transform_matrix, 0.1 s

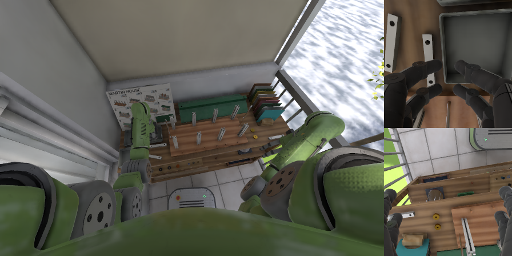R 296 -440 264, 0 0 -100, 0 100 0, 126, tips 18 -74 147, 18 74 147, -18 74 147, -18 -74 147. L 508 236 95, -6 -1 -100, 100 6 -6, 15, tips 18 16 147, 18 -15 146, -18 -15 147, -18 15 147. Base. Camera 100 -4 870, 50 -3 -86, -5 -100 0
right matrix: -1.000 0.000 -0.001 0.296 0.000 1.000 0.001 -0.440 0.001 0.001 -1.000 0.264; gripper: 0.126; thumb: 0.018 -0.074 0.147; index: 0.018 0.074 0.147; middle: -0.018 0.074 0.147; ring: -0.018 -0.074 0.147
left matrix: -0.060 0.996 -0.060 0.508 0.998 0.059 -0.012 0.236 -0.009 -0.060 -0.998 0.095; gripper: 0.015; thumb: 0.018 0.016 0.147; index: 0.018 -0.015 0.146; middle: -0.018 -0.015 0.147; ring: -0.018 0.015 0.147
base: 0.000 0.000 0.000

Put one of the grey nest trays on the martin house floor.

right matrix: -1.000 0.000 -0.001 0.295 0.000 1.000 0.001 -0.440 0.001 0.001 -1.000 0.263
left matrix: -0.112 0.992 -0.060 0.507 0.994 0.111 -0.015 0.241 -0.008 -0.061 -0.998 0.074; gripper: 0.016; index: 0.018 -0.016 0.147; middle: -0.018 -0.016 0.147; ring: -0.018 0.016 0.147
